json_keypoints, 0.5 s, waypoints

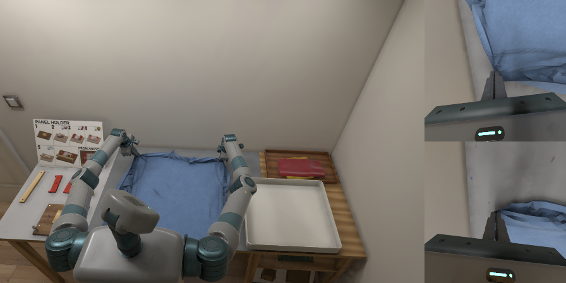R 869 -257 46, 30 16 -94, -96 2 -30, 4. L 868 273 48, 30 -17 -94, -95 -2 -30, 2. Base. Camera -292 -248 1349, 71 3 -70, 5 -100 2
{"right": {"points": [833.7, -276.9, 159.3, 880.6, -257.4, 49.9, 857.6, -256.8, 42.8]}, "left": {"points": [832.5, 293.3, 160.9, 857.6, 273.0, 44.8, 878.6, 273.5, 51.3]}, "base": [0.0, 0.0, 0.000]}

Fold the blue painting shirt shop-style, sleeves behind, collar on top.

{"right": {"points": [820.6, -252.3, 194.4, 867.4, -239.5, 84.2, 848.6, -236.0, 78.4]}, "left": {"points": [817.6, 266.7, 201.4, 844.3, 250.6, 85.1, 864.1, 254.4, 91.0]}, "base": [-0.8, 0.0, 0.000]}
